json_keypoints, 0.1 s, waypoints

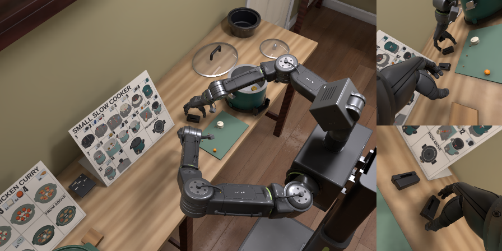R 646 -74 40, 0 0 -100, 93 37 0, 72, tips 13 -3 104, 20 82 105, 5 81 105, -8 34 55, -18 33 50. L 545 105 110, -5 -4 -100, -78 63 2, 34, tips 13 -16 104, 20 -62 106, 6 -63 105, -8 -34 55, -18 -33 50. Base. Camera 29 824 1399, 36 -49 -80, -81 -59 0
{"right": {"points": [645.6, -73.7, 159.6, 602.9, -90.8, 39.6, 688.1, -57.0, 39.5], "thumb": [12.8, -2.8, 104.4], "index": [19.8, 81.6, 105.1], "middle": [5.4, 81.4, 105.3], "ring": [-8.5, 33.8, 55.3], "little": [-17.6, 32.9, 49.8]}, "left": {"points": [551.7, 108.9, 229.9, 524.7, 121.4, 110.6, 566.3, 87.8, 109.7], "thumb": [12.7, -16.2, 104.2], "index": [19.8, -61.9, 105.5], "middle": [5.6, -62.7, 104.9], "ring": [-8.0, -33.8, 55.0], "little": [-17.9, -33.1, 49.6]}, "base": [0.0, 0.0, 0.000]}

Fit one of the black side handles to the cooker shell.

{"right": {"points": [652.0, -69.7, 135.4, 609.4, -86.4, 15.4, 694.5, -52.1, 15.4], "thumb": [12.8, -2.7, 104.4], "index": [19.8, 81.8, 105.1], "middle": [5.4, 81.5, 105.3], "ring": [-8.5, 33.6, 55.4], "little": [-17.6, 32.9, 49.6]}, "left": {"points": [551.4, 109.0, 229.8, 524.2, 121.6, 110.5, 566.1, 87.7, 109.6], "thumb": [12.1, -16.3, 104.2], "index": [21.0, -61.5, 105.7], "middle": [5.6, -62.6, 104.9], "ring": [-8.0, -33.7, 53.6], "little": [-17.3, -33.4, 48.8]}, "base": [0.1, 0.4, 0.000]}
